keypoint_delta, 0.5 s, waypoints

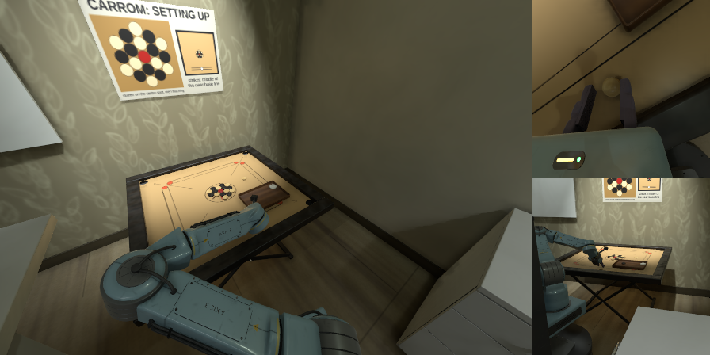R -64 593 522, -12 80 59, 98 0 21, 37. Base. Camera 1128, 0 56 83, 100 0 0

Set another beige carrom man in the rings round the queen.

R500515500500500500500500500 B500500500
